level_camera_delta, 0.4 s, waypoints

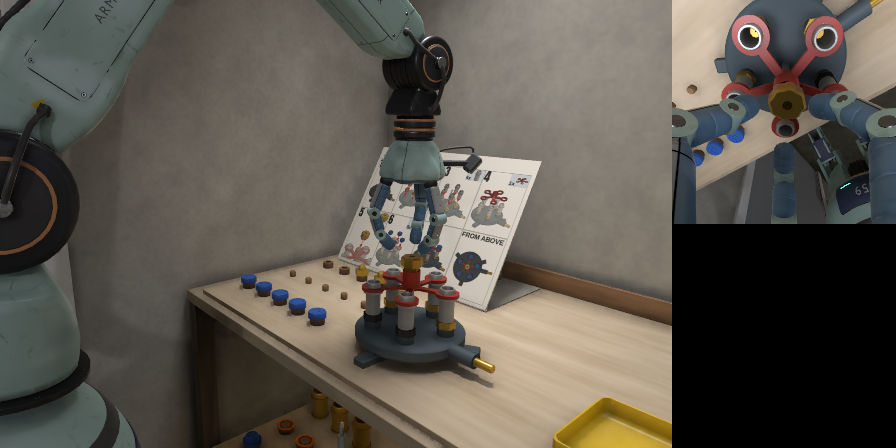R 111 198 742, -1 100 0, -43 -1 -90, 43, tips 0 -29 147, 26 15 146, -25 15 147. Camera 379, 0 23 97, 100 0 0

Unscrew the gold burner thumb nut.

R504504498500508500501t500500500i500500500m499500500
